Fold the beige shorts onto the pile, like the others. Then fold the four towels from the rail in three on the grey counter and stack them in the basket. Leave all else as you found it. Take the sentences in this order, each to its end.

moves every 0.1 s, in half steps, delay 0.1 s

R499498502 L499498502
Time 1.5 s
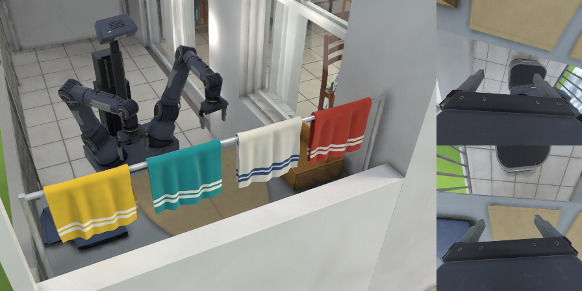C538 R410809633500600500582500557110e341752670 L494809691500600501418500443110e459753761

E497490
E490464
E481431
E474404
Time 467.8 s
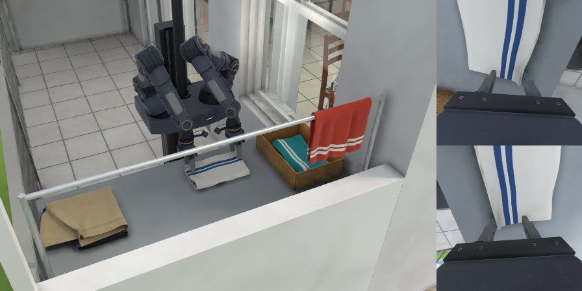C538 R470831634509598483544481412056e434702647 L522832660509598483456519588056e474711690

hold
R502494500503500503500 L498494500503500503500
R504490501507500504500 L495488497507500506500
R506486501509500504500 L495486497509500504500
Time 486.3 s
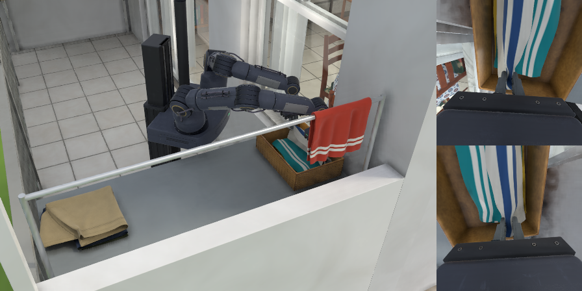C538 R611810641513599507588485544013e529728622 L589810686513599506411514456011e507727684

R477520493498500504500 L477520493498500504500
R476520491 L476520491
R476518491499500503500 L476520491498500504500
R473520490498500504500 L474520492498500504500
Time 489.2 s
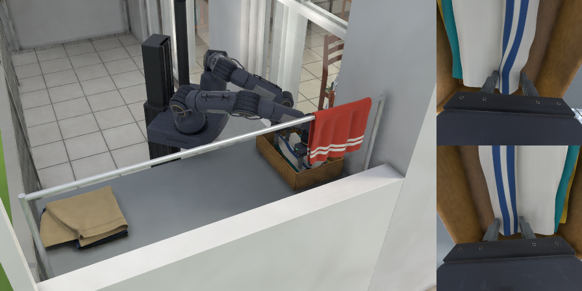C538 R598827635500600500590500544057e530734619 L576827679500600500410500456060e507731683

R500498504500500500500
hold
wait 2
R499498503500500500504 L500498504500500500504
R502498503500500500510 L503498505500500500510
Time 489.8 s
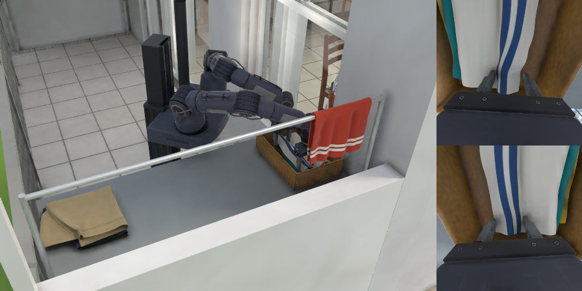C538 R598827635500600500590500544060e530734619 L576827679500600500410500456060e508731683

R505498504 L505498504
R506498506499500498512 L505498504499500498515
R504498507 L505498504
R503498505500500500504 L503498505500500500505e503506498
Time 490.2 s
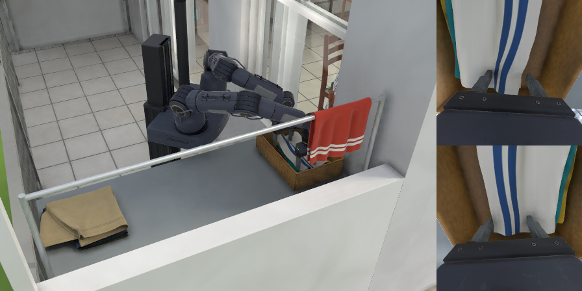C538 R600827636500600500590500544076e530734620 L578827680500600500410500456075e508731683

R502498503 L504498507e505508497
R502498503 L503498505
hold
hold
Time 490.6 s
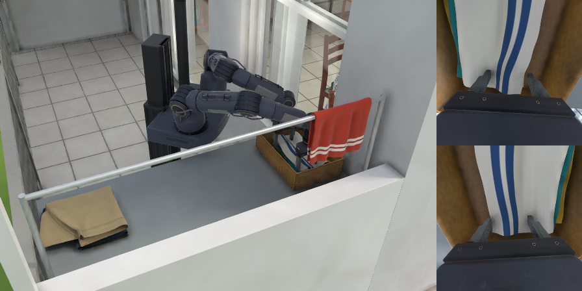C538 R600827636500600500590500544080e531734620 L579827680500600500410500456080e509731683

R499498503
hold
R499496503500500500496 L499496503500500500496
R498488501 L498490501
R496480500499500498490 L496482500500500500490
R493474500 L495474499
R493470500498500501495 L493470500500500500494
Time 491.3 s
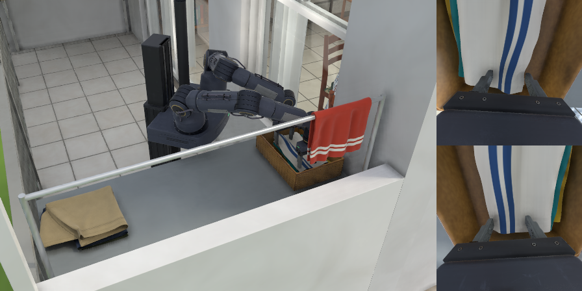C538 R600825636500600500590500544070e530733620 L578825680500600500410500456070e508730683

R496470500 L493470500
R494470501500500500495 L496470500500500500496
R493472500 L496474500e492492502
R495476499 L495478499e491496501
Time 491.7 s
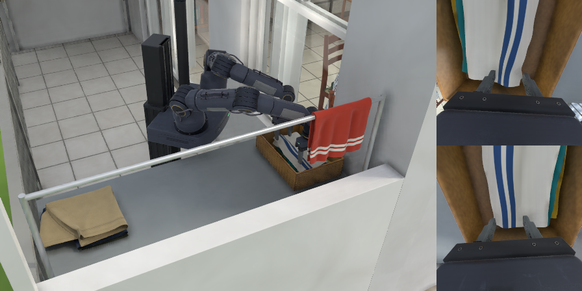C538 R599818636500600500590500544060e528728619 L577818680500600500410500456060e505726684

R497486502 L496486500
hold
hold
L499500503
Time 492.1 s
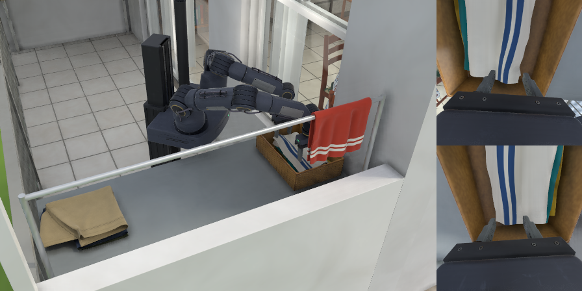C538 R598816636500600500590500544060e527727619 L577816679500600500410500456060e505726684

hold
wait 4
R496480500500504500500 L500482507499502498503
R493464500500506500503e492478507 L500464512497506499500
R491452501500508500500 L501452513498508501500
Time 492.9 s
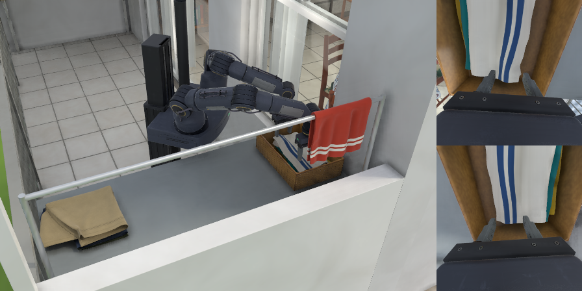C538 R598812635500600500591500542060e526725620 L577812680500600499409500457060e504723686

R488450500498508501497 L501450513500508500496
R486450499498510501500 L501450513500510500500e495476512
R483448498500512500493 L501450513500512500495e497478511
R483452498500514500500 L502454515500514500505e500478512
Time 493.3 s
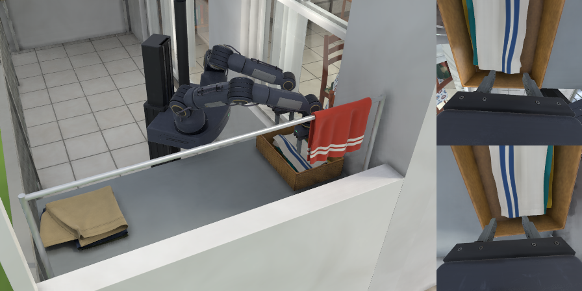C538 R595801635500600499594500535056e522718620 L577801683500600499407500464060e503717689

R481458499500516500500 L502460515500516500500
R478466499500516500500 L503464517500518500500
R475470501500518500500 L503470517500518500500
R470472504500520500503 L503472517500520500500
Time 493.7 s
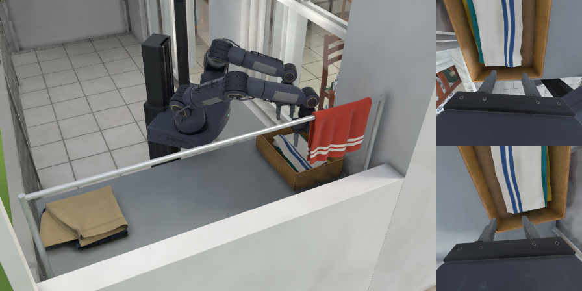C538 R591794634500600500597500523056e517712620 L578794686500600499403500477055e503712692

R465472507500522500497 L503474517500522500497
R462474510500524500500 L503476517500522500507
R460478514500524500500 L503478517499524498500e504488511
R458480515501524502500 L505480516499526498500
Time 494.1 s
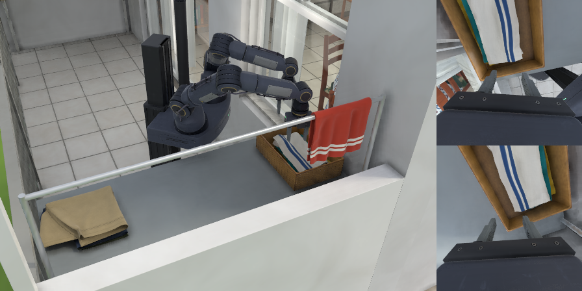C538 R584789635500600500600500508055e512707620 L579789688500600499400500492054e504708695

R456482516501526502500 L505482516502526499500
R453484518500528500500 L504486514502526499500
R451486519500526500500 L502488515500526500500
R456490519500524500500 L502490515500524500500
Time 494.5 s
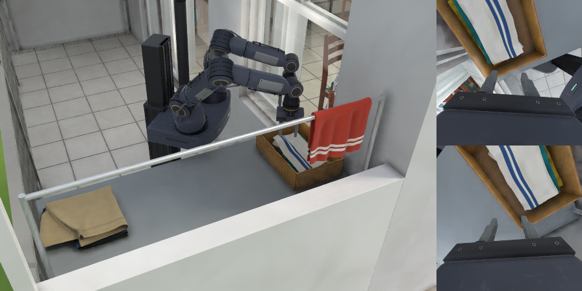C538 R573785639500600500599500486053e502699621 L580786692500600499401500514052e505704698

R458494520500524500503 L504492514500524500503
R460494519500522500500 L503496512500522500500e507494505
R462496518500520500500 L502498511500520500495
R477498511500512500495 L500498507499512498500
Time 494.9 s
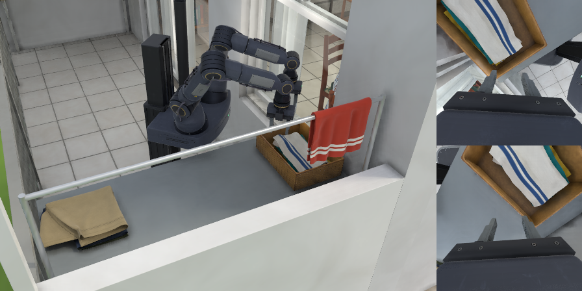C538 R565784642500600500595500469056e495694623 L581785694500600500405500530055e506702700

hold
L499498503500500500505
R499498503500500500505
hold
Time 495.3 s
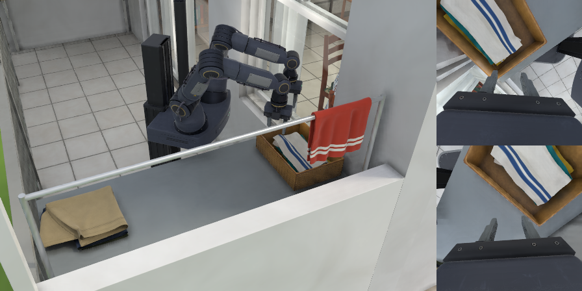C538 R564785643500600500595500468051e495694623 L581785694500600499405500532050e506702701

hold
hold
R507500505500510500505 L496498505
R515502510500518500512 L493498508
R520506514500522500500 L493496511
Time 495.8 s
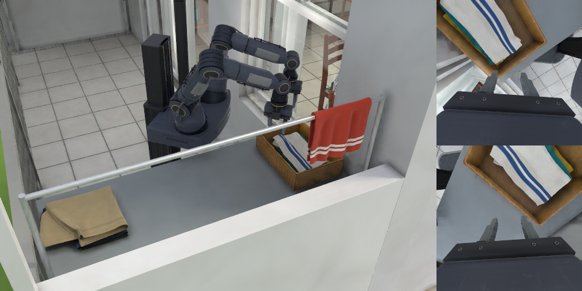C538 R565785643500600500593500463051e497694623 L581784695500600499405500532050e506701701

R522510515500526500520 L491494512
R525514515500528500500 L490494515
R526516517500528500516 L490496515
R526520517500528500500 L490496515
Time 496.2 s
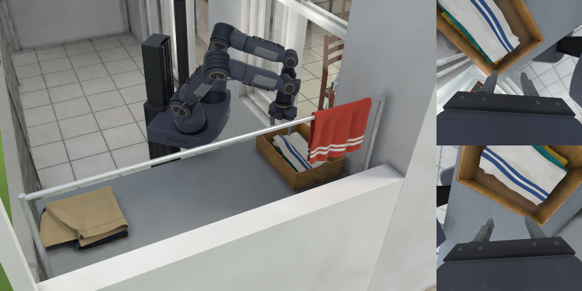C538 R570787646500600500585500448071e502696625 L579784697500600499405500532050e505700702

R527522519499528498510 L489494513
R527528519499528498500 L489494513
R526528517500526500509 L489494513
R526530517500524500500 L489496513
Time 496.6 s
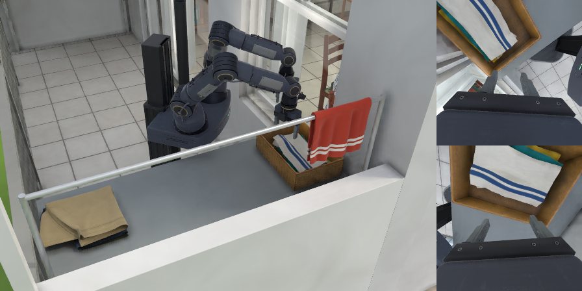C538 R576792649500600500572500431089e509699627 L577783699500600499405500532050e503698703

R526534517499522498500 L489496513e493502500
R524536518499520498500e536520518 L489494513e492502498
R523536516500518500500e534520519 L490494511e494498501
R523540516502518499500 L490496511e496496505
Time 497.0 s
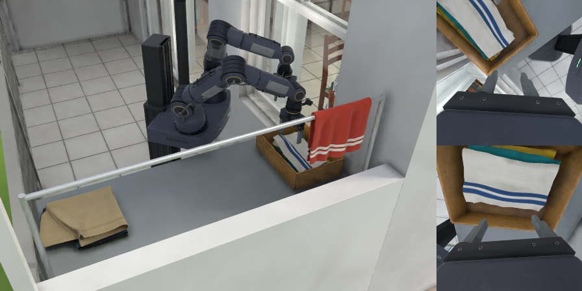C538 R582801653499600500558500419098e519705631 L575782702500600499405500532050e500697704

R521546516500516500505 L490496511e498496504
R518546515499512498500 L492496509e498496504
R518546515499510498500 L492496509
R516542512500510500497 L492496507
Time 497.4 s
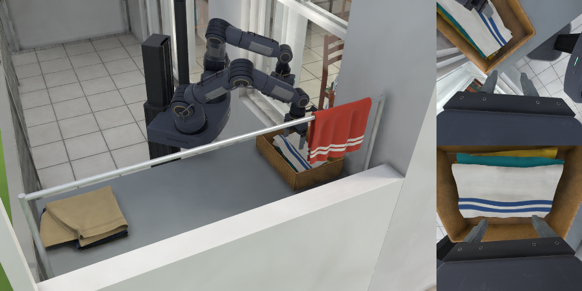C538 R587811656500600500549500413103e526711634 L573781704500600499405500532050e499696705

R511536510500508500500 L494496506
R506522506 L496498505
hold
hold
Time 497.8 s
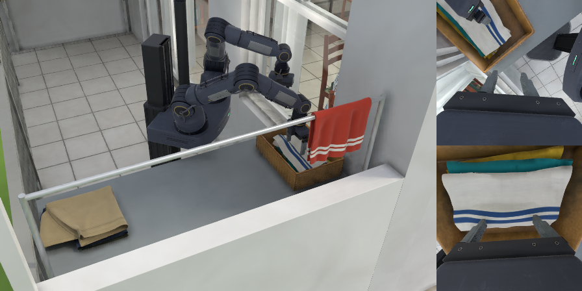C538 R589818658499600500545500410100e529715636 L573781704500600499405500532050e498696706

hold
hold
hold
R497502502
R496506500
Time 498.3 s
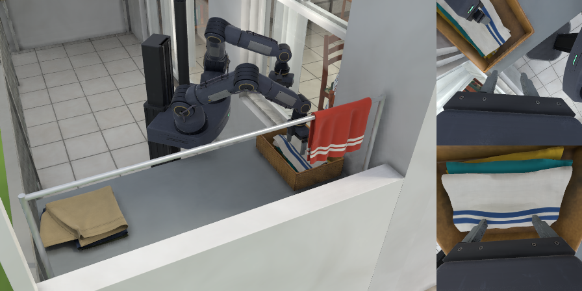C538 R589818658499600500545500411100e529714635 L573781704500600499405500532050e498696706

R496510500
R495512499501502497500
R495512499
R495512499
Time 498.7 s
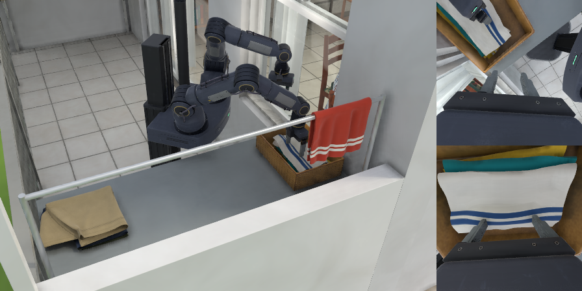C538 R589820657500600500544500410100e529715635 L573781704500600499405500532050e498696706

R493512500
R493512500
R492512498
R492514498
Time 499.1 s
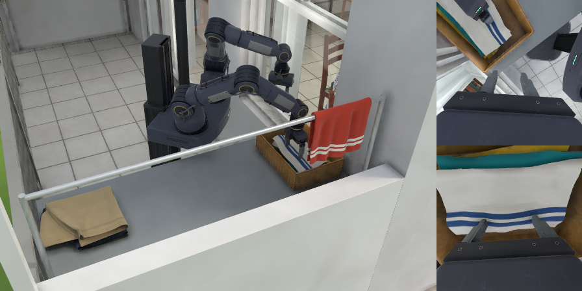C538 R587823657501600500544500410100e529716634 L573781704500600499405500532050e498696706

R493512500
R493510500
R493510500
R493508500
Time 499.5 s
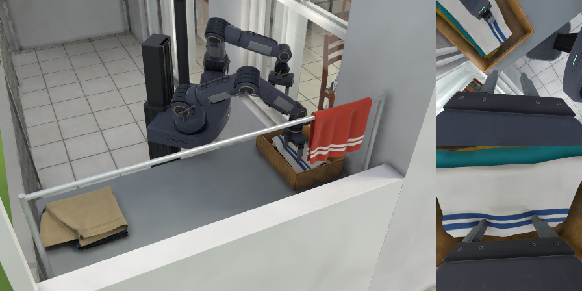C538 R586826656501600500544500410100e530717634 L573781704500600499405500532050e498696706

R496504500
hold
hold
R500488500
R501478502502498499500
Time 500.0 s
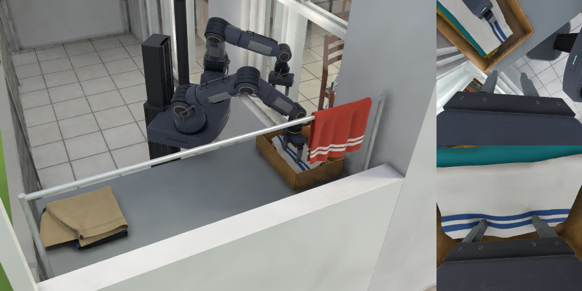C538 R586826656501600500544500410100e529717634 L573781704500600499405500532050e498696706

R504472502502498496500
R504474502502500496500
R506480503501500495500
R508486507503500494500
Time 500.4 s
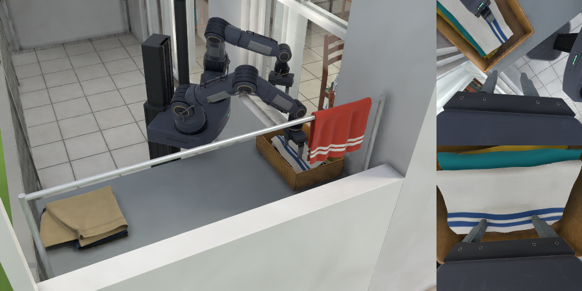C538 R587822656503600502544500410100e528715633 L573781704500600499405500532050e498696706

R519492512504500491500
R527496514506500490500
R528498516504500491500
R524500514503500494500
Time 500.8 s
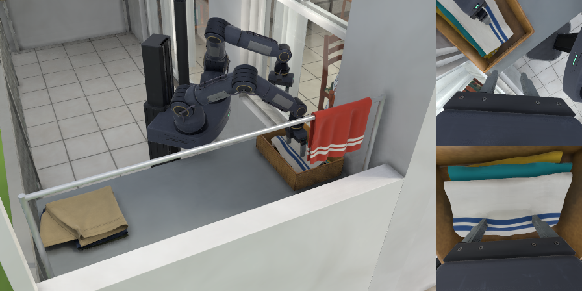C538 R591820658509599505544500410100e528715632 L573781704500600499405500532050e498696706

R519506512502500496500
R512512509501500497500
R508518507
R505522504
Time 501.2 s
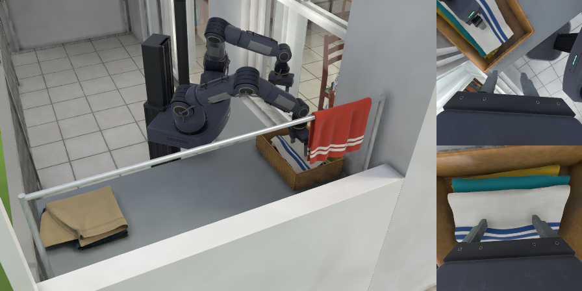C538 R595822660512599506545500411100e530718633 L573781704500600499405500532050e498696706

R501524502e511514507
R501522502e511512507
R499514503
hold
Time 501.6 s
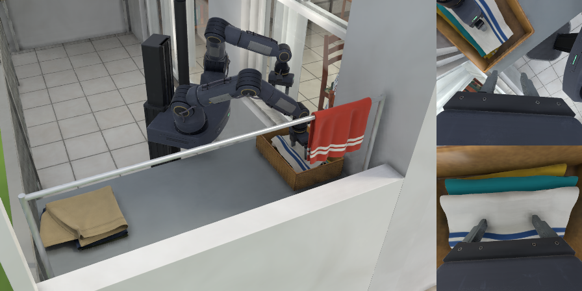C538 R596827661512599506545500410100e532720634 L573781704500600499405500532050e498696706

hold
hold
R502498503
R507498505
R508500507
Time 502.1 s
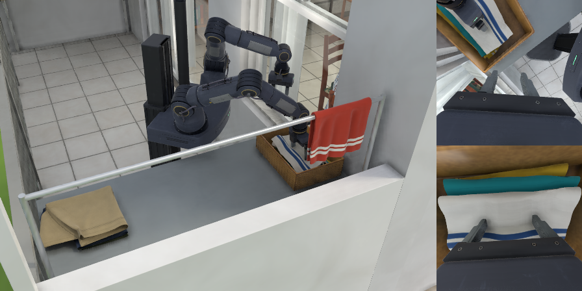C538 R596827661512599506545500410100e532720634 L573781704500600499405500532050e498696706

R509500508
R512498509
R512498509
R512498509
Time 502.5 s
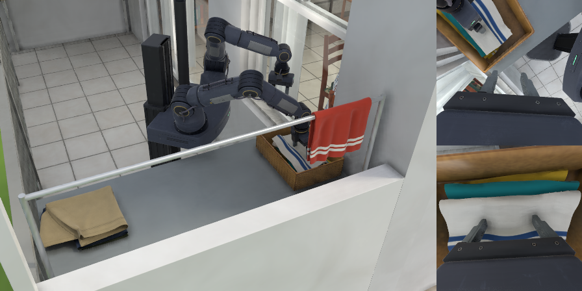C538 R599827662512599506545500410100e534722636 L573781704500600499405500532050e498696706

R512500509
R511500507
R511498507
R510498506
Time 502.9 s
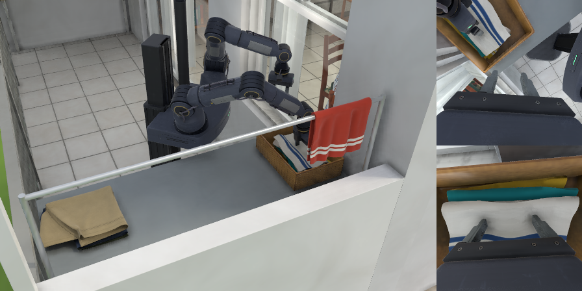C538 R602827664512599506545500411100e535724637 L573781704500600499405500532050e498696706

R507500505
R504500502
hold
hold
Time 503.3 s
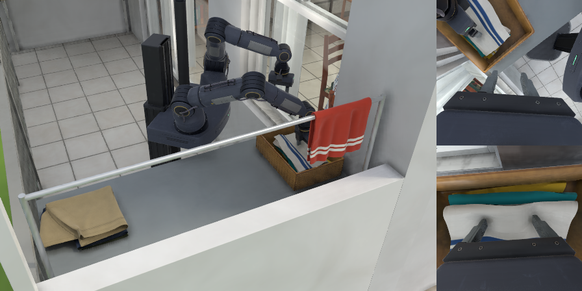C538 R603827664512599506545500411100e536725638 L573781704500600499405500532050e498696706

hold
R497482502501502497500 L498498501503500501500
R493464500
R490454499
R488454495500500500496
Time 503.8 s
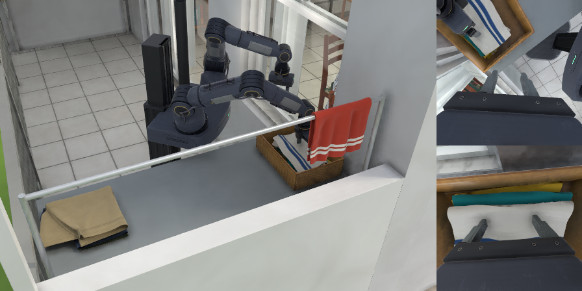C538 R603822664513599506544500410100e533720637 L573781704500600501405499532050e498696705

R484452493498498501500
R478448490498496501491 L500498500
R470448485497492502500 L502500499
R463446480496488505486e466464490 L502502496
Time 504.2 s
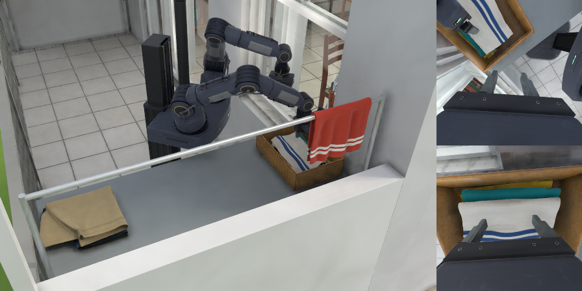C538 R600814663513599506545500411100e529715635 L573781704500600501405499532050e498696705

R457448479497482506500e465464488 L504502495
R454450476497480506495e462468483 L506502494
R452452473494478506500 L508502493
R452458473494476506494 L507502492
